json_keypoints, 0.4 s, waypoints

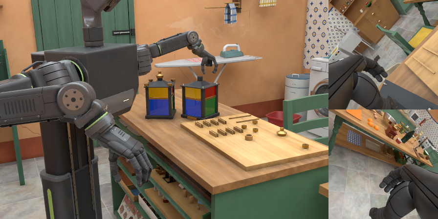R 415 -342 227, 0 0 -100, 94 34 0, 40, tips 13 13 104, 18 66 105, 3 66 106, -10 66 102, -23 68 92. L 102 804 253, -1 3 -100, -67 -74 -2, 42, tips 12 -12 105, 20 -67 105, 5 -67 105, -9 -34 56, -18 -33 50. Base. Camera 848 -927 572, -49 83 -26, 87 50 -3
{"right": {"points": [414.9, -342.2, 346.9, 386.7, -352.8, 226.9, 443.3, -332.1, 226.9], "thumb": [12.6, 13.0, 104.2], "index": [17.6, 65.7, 105.4], "middle": [3.4, 66.0, 105.8], "ring": [-10.4, 66.1, 102.3], "little": [-23.2, 67.8, 91.9]}, "left": {"points": [102.6, 800.1, 372.4, 80.6, 781.0, 251.9, 122.5, 827.3, 253.1], "thumb": [12.4, -12.0, 104.6], "index": [19.7, -67.2, 105.4], "middle": [4.8, -67.0, 105.4], "ring": [-8.6, -33.6, 55.6], "little": [-17.9, -32.8, 50.0]}, "base": [0.0, 0.0, 0.000]}

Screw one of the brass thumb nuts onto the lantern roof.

{"right": {"points": [415.6, -342.1, 346.7, 387.2, -352.8, 226.7, 444.0, -332.0, 226.7], "thumb": [12.7, 13.0, 104.1], "index": [17.6, 65.9, 105.3], "middle": [3.4, 65.9, 105.8], "ring": [-10.5, 66.8, 102.2], "little": [-23.0, 67.5, 91.9]}, "left": {"points": [252.8, 749.7, 339.3, 232.2, 730.0, 218.9, 272.3, 775.1, 219.8], "thumb": [12.4, -13.0, 104.6], "index": [19.7, -66.2, 105.4], "middle": [4.8, -66.0, 105.4], "ring": [-7.6, -33.6, 55.6], "little": [-16.9, -32.8, 50.0]}}
